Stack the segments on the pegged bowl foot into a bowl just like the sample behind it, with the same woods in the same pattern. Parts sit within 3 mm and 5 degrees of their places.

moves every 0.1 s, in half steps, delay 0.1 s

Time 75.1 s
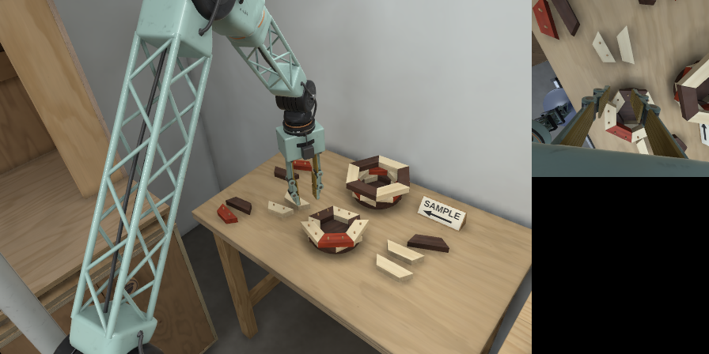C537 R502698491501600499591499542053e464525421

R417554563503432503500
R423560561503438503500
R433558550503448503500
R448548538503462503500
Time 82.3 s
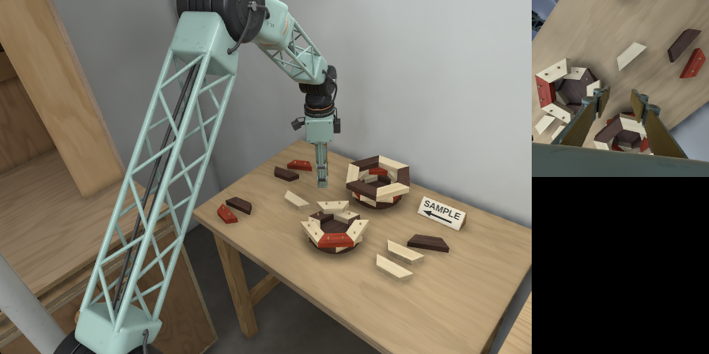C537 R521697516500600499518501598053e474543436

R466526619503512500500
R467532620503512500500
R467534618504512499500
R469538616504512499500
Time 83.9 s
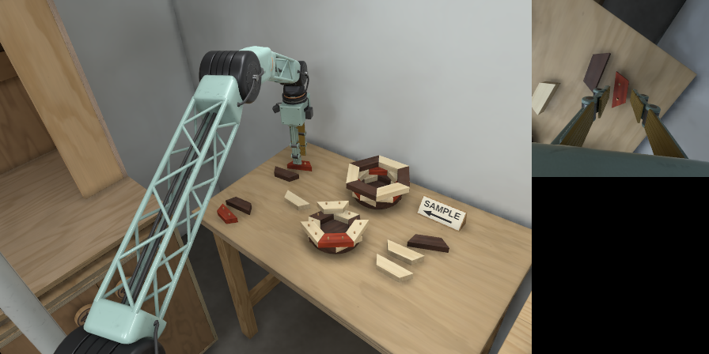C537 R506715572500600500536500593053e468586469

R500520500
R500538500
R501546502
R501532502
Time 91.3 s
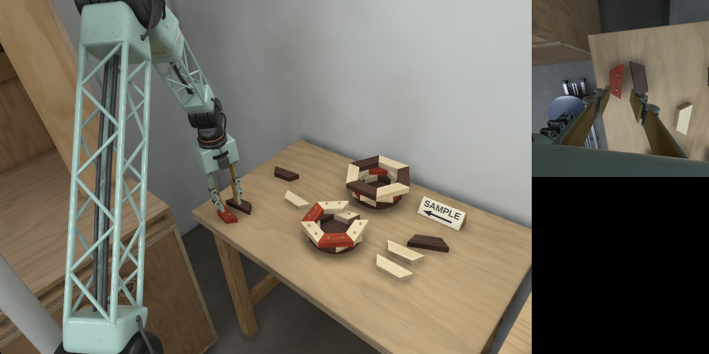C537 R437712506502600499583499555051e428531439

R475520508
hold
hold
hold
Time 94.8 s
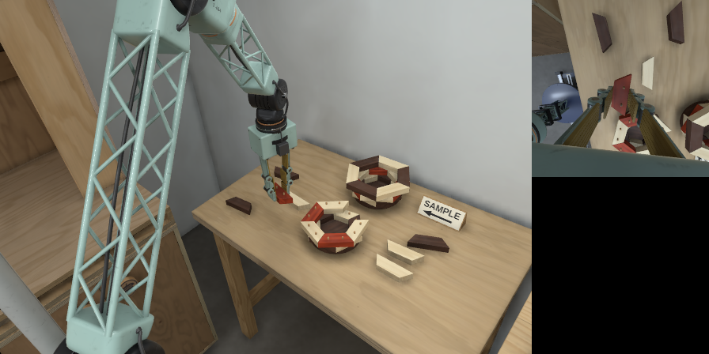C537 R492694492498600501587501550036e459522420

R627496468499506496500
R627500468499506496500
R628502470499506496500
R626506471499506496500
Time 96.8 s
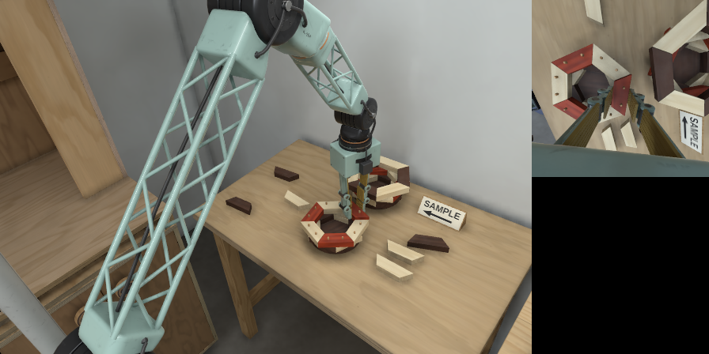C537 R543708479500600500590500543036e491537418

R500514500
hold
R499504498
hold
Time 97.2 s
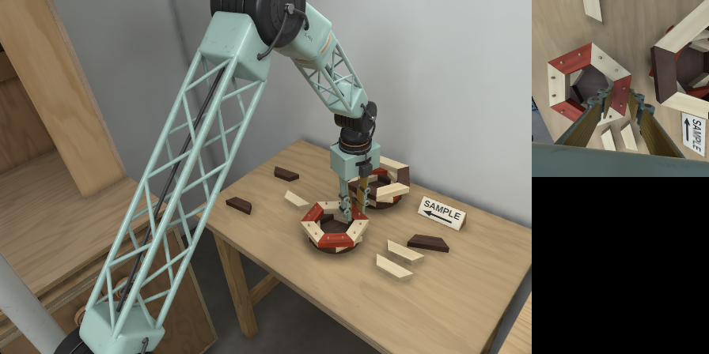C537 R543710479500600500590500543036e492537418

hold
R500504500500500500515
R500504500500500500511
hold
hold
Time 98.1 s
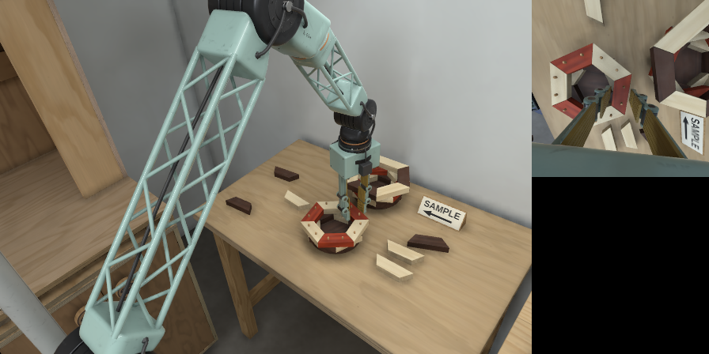C537 R543704478500600501590499543048e490533415

R575458418498470501500
R587478405498464501500
R587504405498464501500
R584530410498466501500
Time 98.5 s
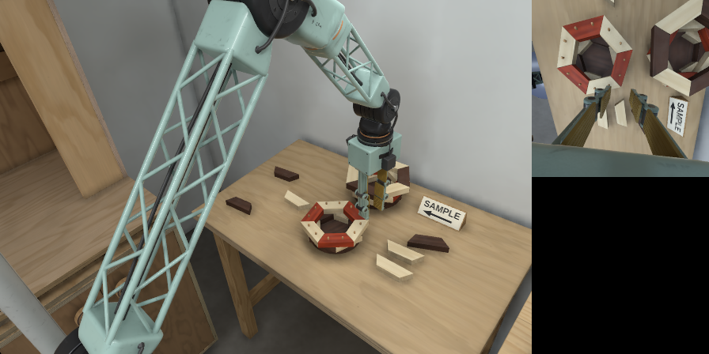C537 R558697462500600501579500562048e498530402

R568554428499472498500
R548574448497480497500
R527572467497488497500
R516558482
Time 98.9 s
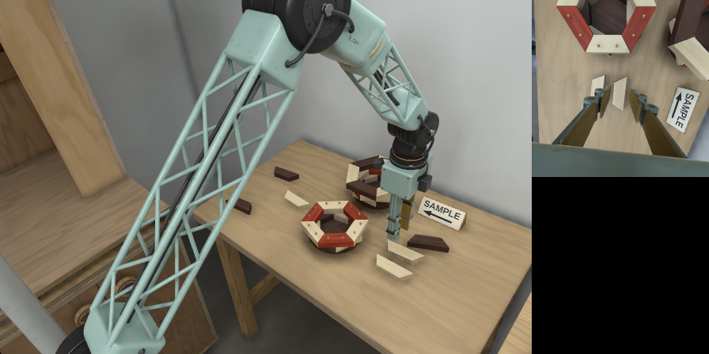C537 R570708448499600501566500575048e509537399

R510534490
hold
hold
hold
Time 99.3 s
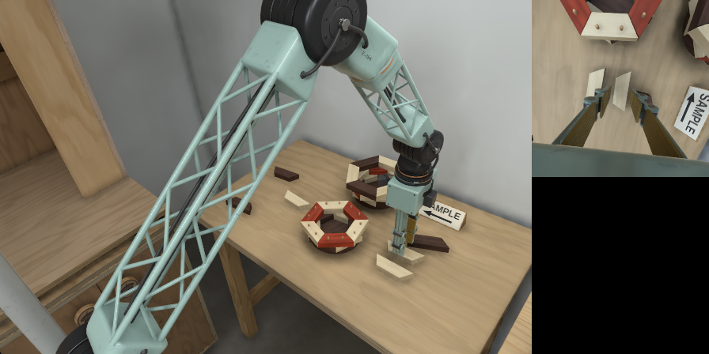C537 R572715446499600500565500576048e512540400

hold
R501520502
R500540500
R500546500
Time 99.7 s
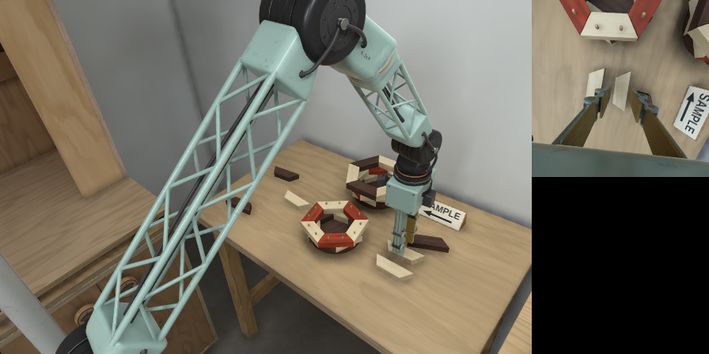C537 R572717446500600500565500576048e513542401

R500532500
R500516500
R500512500
hold
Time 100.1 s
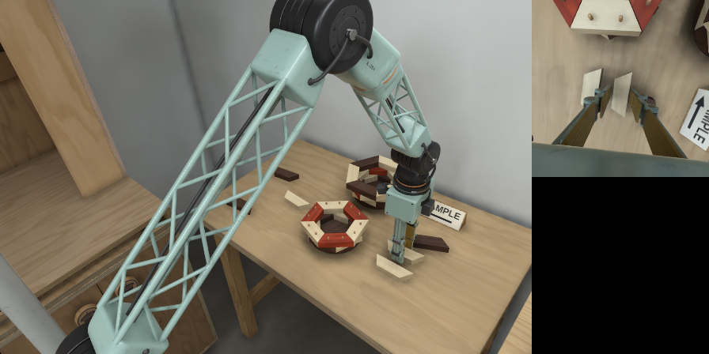C537 R572723446500600500565500576048e515545403

hold
hold
R500500500500500500480
hold
hold
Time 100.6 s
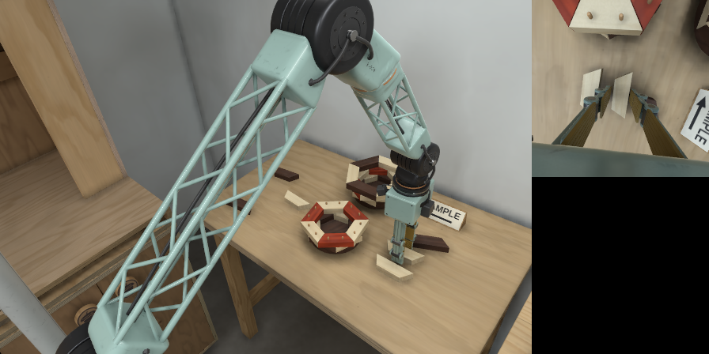C537 R572723446500600500565500576048e515545403

hold
hold
hold
hold
hold
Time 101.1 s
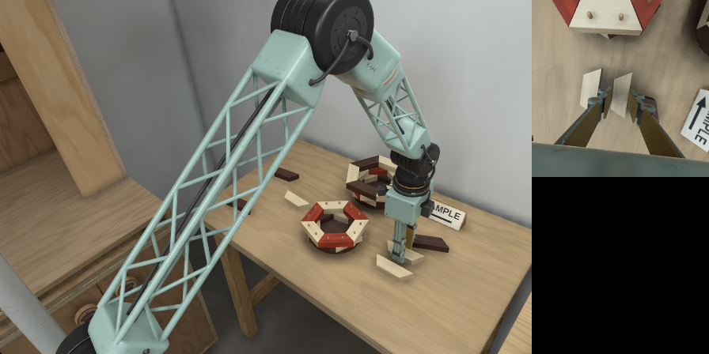C537 R572723446500600500565500576036e515545403

R500474500
R498444501
R494404505500502500500
R487390513500510500500
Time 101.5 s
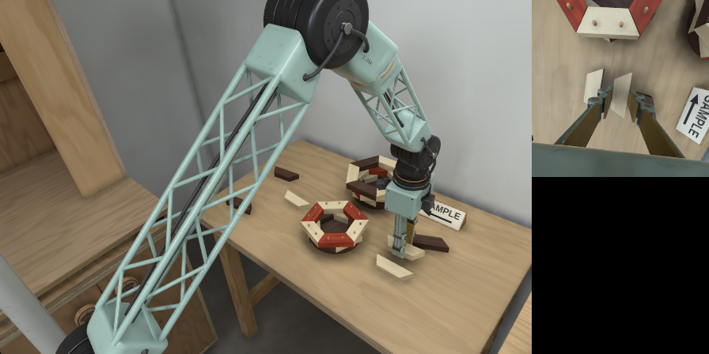C537 R572713446501600501566499575036e510538400

R472400523498526501500
R460428536498544501500
R449460548497558503500
R441478554500566503500
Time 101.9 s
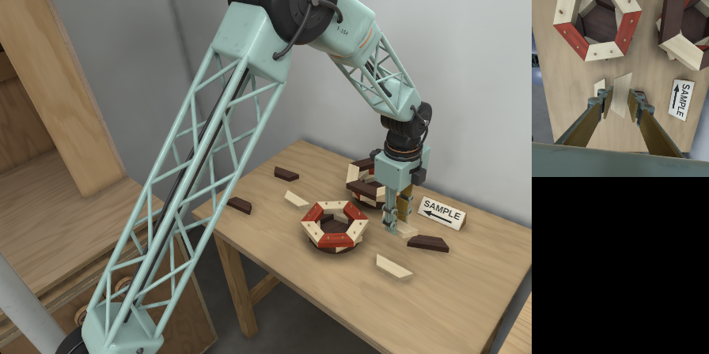C537 R564697453501600500585499553036e499529399

R439494555500568503500
R440500552501566502500
R447508549501560502500
R453512541501552502500
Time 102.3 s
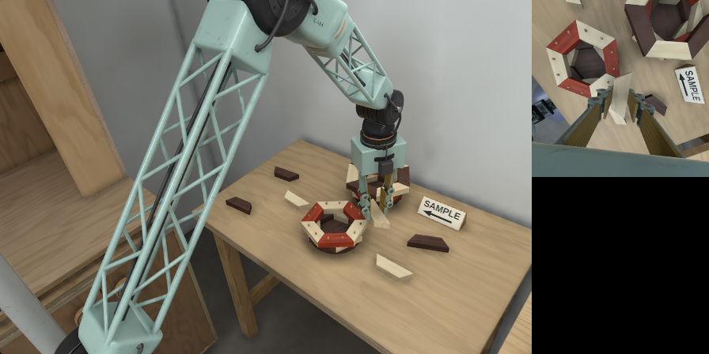C537 R552696464501600499600499508036e492529406

R467514530503534503500
R477514519503520503500
R489508509
R495504504
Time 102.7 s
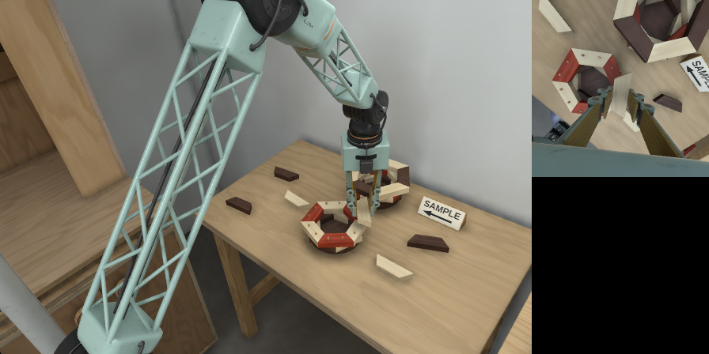C537 R547699469500600500600500490036e491530409

R499500498500500500500
R500500500
hold
R500500500
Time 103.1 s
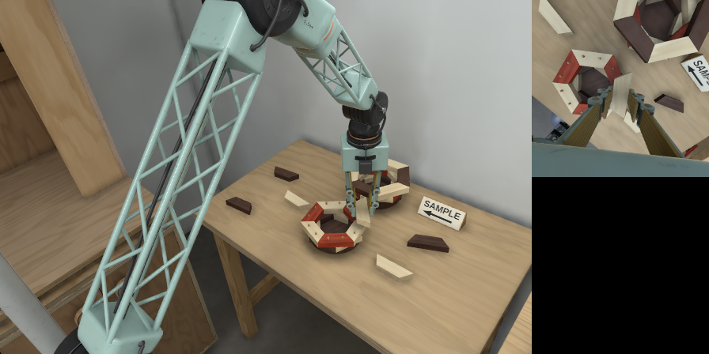C537 R547699469500600500599500490036e491530409

R500510500
R500518500
R501522502
R500518500
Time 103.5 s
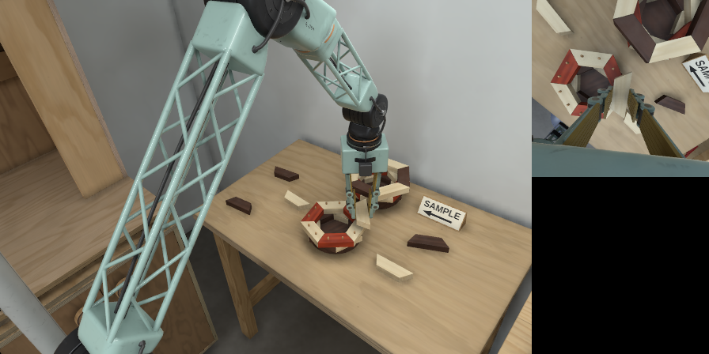C537 R547702469500600499600500490036e492532410

R500516500502500499500
R500514500
R500510500
hold
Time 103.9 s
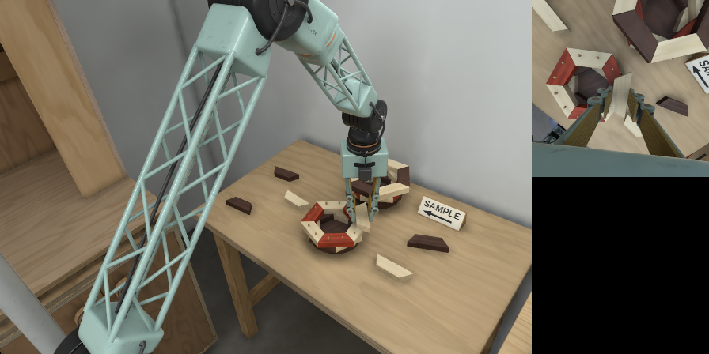C537 R547705469500600500600500490036e492533411

hold
R500504500500500500516
hold
hold
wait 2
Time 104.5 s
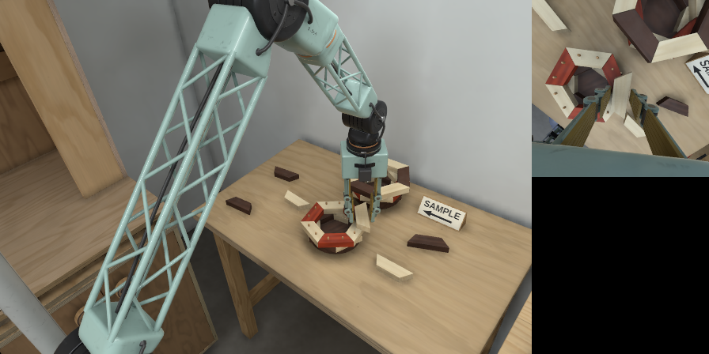C537 R547705469500600500600500490052e493533411

hold
R501486502
R500462500
R506446482500490500500
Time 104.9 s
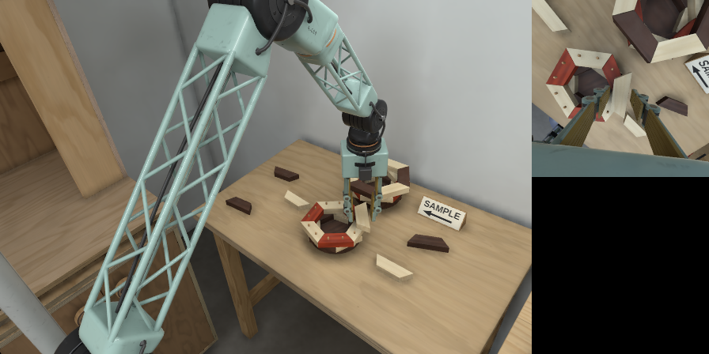C537 R547702469500600500600500490052e491531410

R517448452500470500500
R530466426498452501500
R534480415498442501500
R531494415498438501500
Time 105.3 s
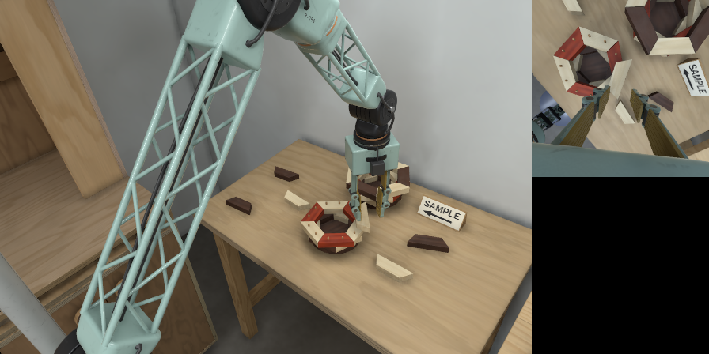C537 R552694456500600500598500520052e491524399

R532502416498438501500
R530524420497442500500
R526558431497450500500
R519580445497460500500
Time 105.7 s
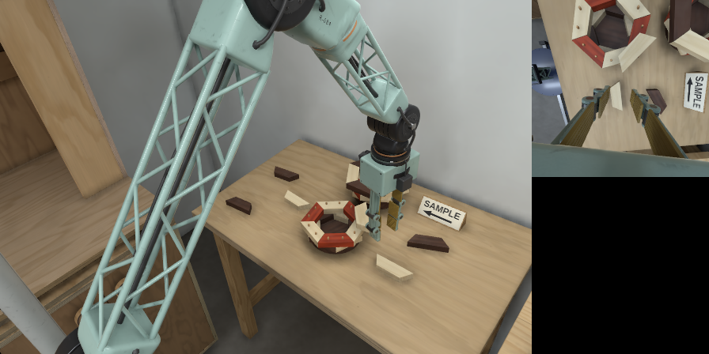C537 R558699440500600501581500559052e497524392

R517582458497470500500
R511564470499482498500
R508546481499492498500
R502528490
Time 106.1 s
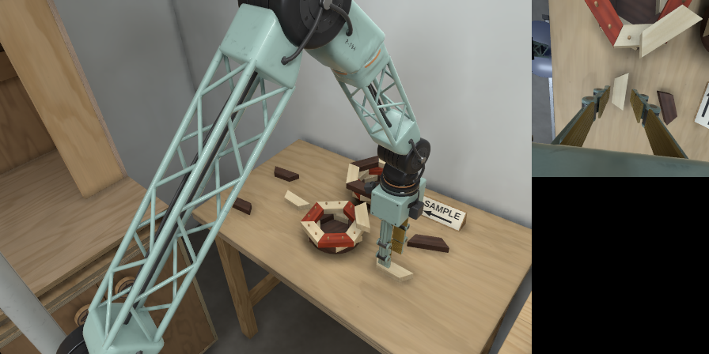C537 R560713433499600501571500571052e506531393

hold
R499502498500500497500
R500498500
hold
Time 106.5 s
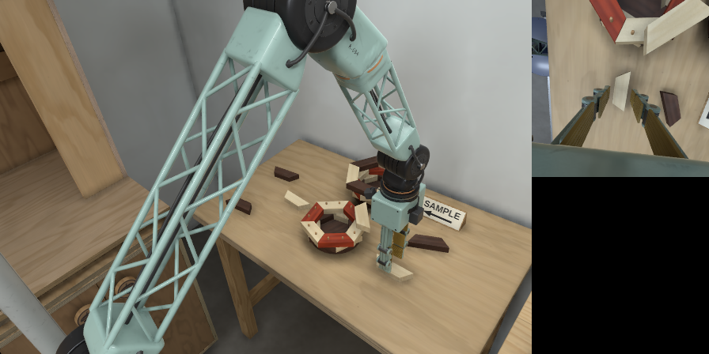C537 R560714432500600501571500571052e507532394

R500510500
R500530500
R502542499
R502538499
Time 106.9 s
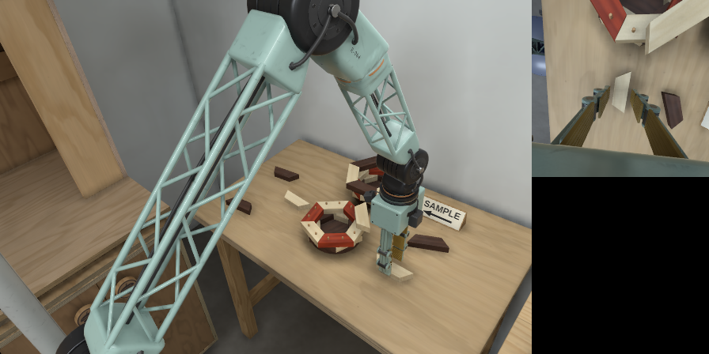C537 R561720432500600500571500571052e509535395

R500524500
R500514500
R500508500
hold
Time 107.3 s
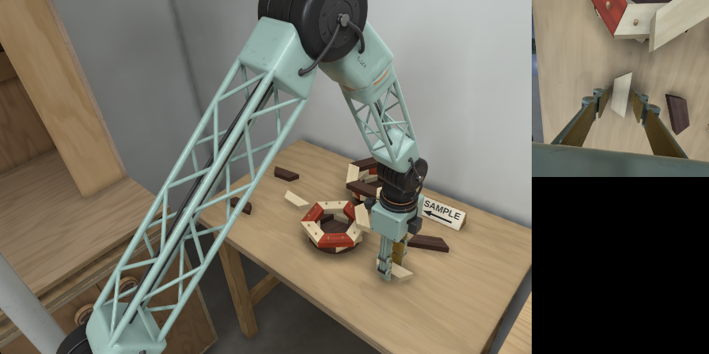C537 R561723432500600500571500571052e511537397

hold
R500500500500500500475
hold
hold
hold
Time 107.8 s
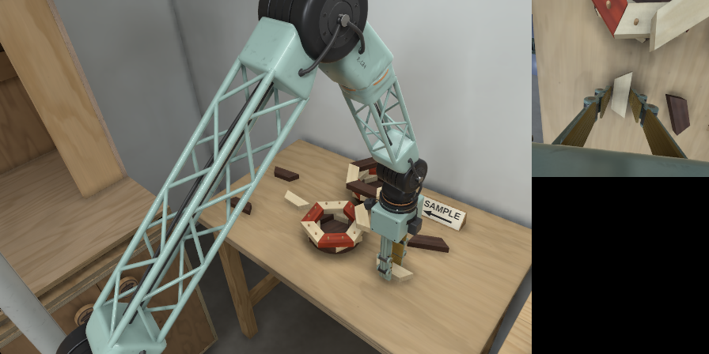C537 R561723432500600500571500571036e511537397

hold
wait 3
R500474500
R498444501
R493406504500504500500
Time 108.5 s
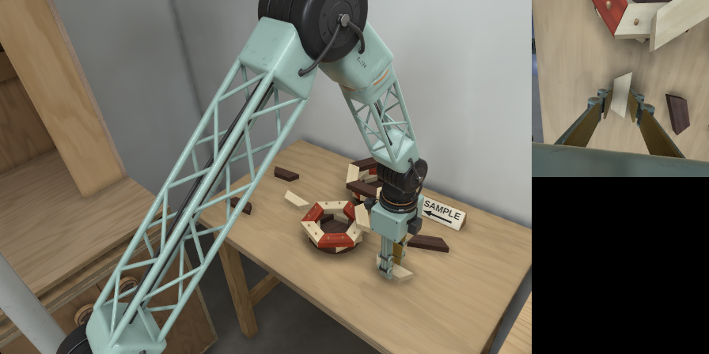C537 R561720432500600500571500571036e508534395

R485392507498512501500
R475396510498530501500
R470416514498548501500
R467444517500560503500
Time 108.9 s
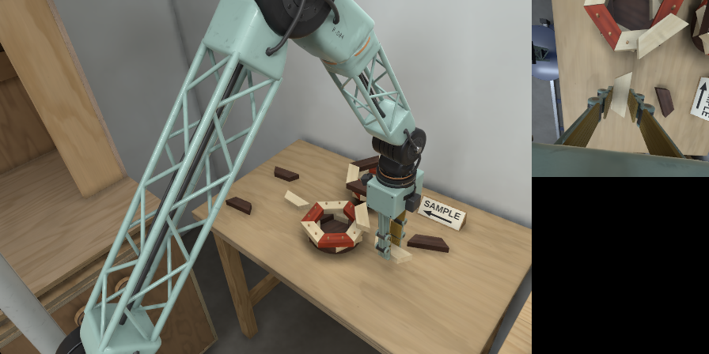C537 R557699434501600501581498559036e495521389

R467464517498566504500
R466480515500568503500
R466488518500568503500
R464492516501568502500
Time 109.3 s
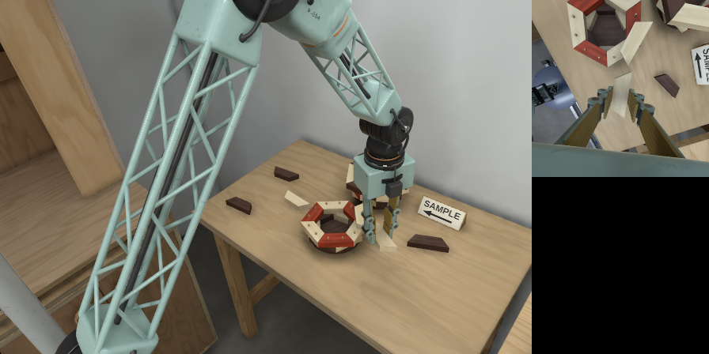C537 R550692437501600500599499515036e489518389

R464496516501568502500
R464498516501568502500
R464496516500568500500
R464498516500568503500
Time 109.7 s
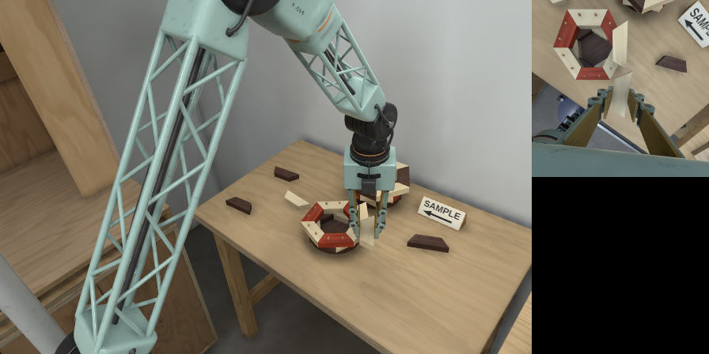C537 R543691441501600500594499465036e484516390

R464498516500568503500
R466500515501568502500
R463500515501568502500
R463500515501568502500
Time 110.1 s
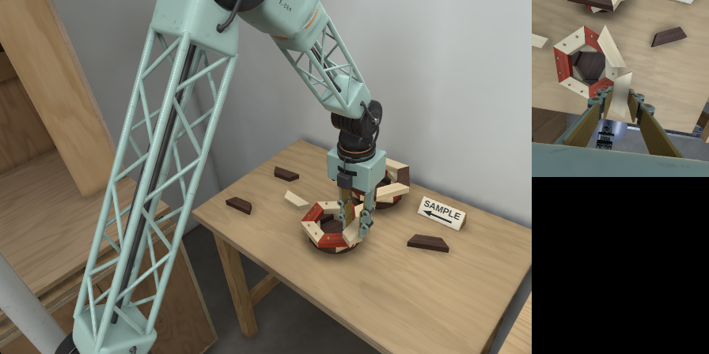C537 R535691444501600500565500424036e480515392

R467504517501568502500
R466504518501568502500
R464506516500566500500
R463506515500568500500
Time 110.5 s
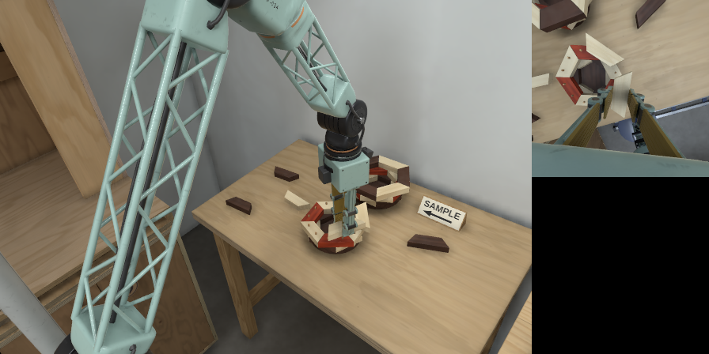C537 R528692448501600500521500402036e477514395

R464508516501568502500
R464508516501568502500
R466510515500566503500
R469510513501560502500
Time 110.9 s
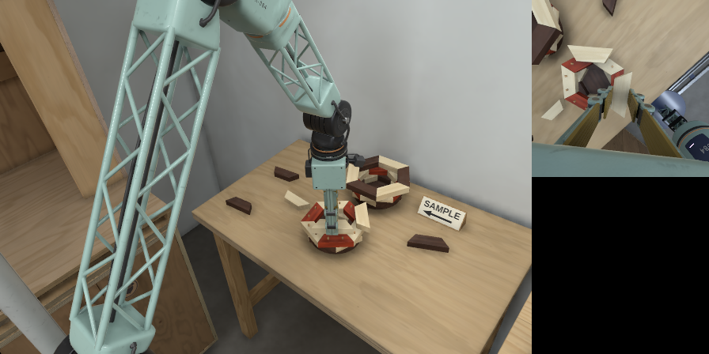C537 R520693451501600500471500404036e473514398

R473512512501548502500
R478512511501532502500
R482514510501518502500
R488510505
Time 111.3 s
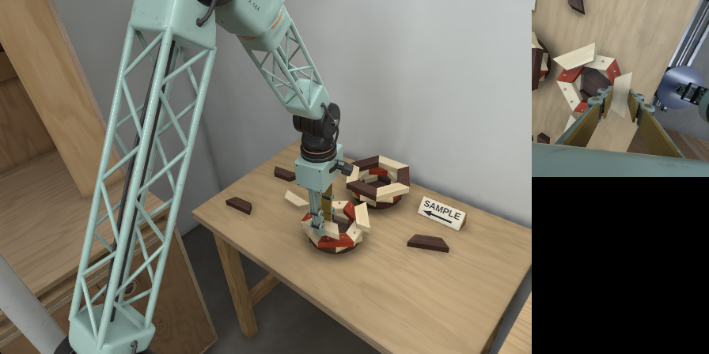C537 R515696453500600500443500418036e472515401

hold
hold
hold
R503508500
